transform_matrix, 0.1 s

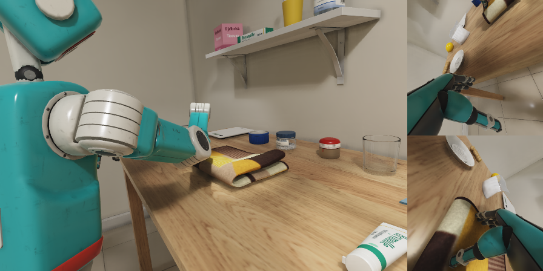R 515 -105 47, 0 0 -100, 89 46 0, 63, tips 10 -7 81, 14 70 82, 3 70 83, -8 70 80, -19 69 68. L 364 152 53, 0 0 -100, -98 18 0, 63, tips 10 7 81, 14 -70 82, 3 -70 83, -8 -70 80, -19 -69 67. Camera -223 -391 265, 92 33 -20, 31 -95 -9
right matrix: -0.459 0.888 0.000 0.515 0.888 0.459 -0.001 -0.105 -0.001 0.000 -1.000 0.047; gripper: 0.063; thumb: 0.010 -0.007 0.081; index: 0.014 0.070 0.082; middle: 0.003 0.070 0.083; ring: -0.008 0.070 0.080; little: -0.019 0.069 0.068
left matrix: -0.178 -0.984 0.000 0.364 -0.984 0.178 0.002 0.152 -0.002 0.000 -1.000 0.053; gripper: 0.063; thumb: 0.010 0.007 0.081; index: 0.014 -0.070 0.082; middle: 0.003 -0.070 0.083; ring: -0.008 -0.070 0.080; little: -0.019 -0.069 0.067

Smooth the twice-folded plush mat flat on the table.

right matrix: -0.415 0.910 -0.002 0.512 0.910 0.415 -0.002 -0.103 -0.001 -0.003 -1.000 0.085; thumb: 0.009 -0.006 0.082; index: 0.014 0.072 0.082; little: -0.018 0.068 0.068
left matrix: -0.178 -0.984 0.002 0.364 -0.984 0.178 0.002 0.152 -0.002 -0.001 -1.000 0.053; index: 0.014 -0.071 0.082; middle: 0.003 -0.070 0.082; little: -0.019 -0.068 0.067
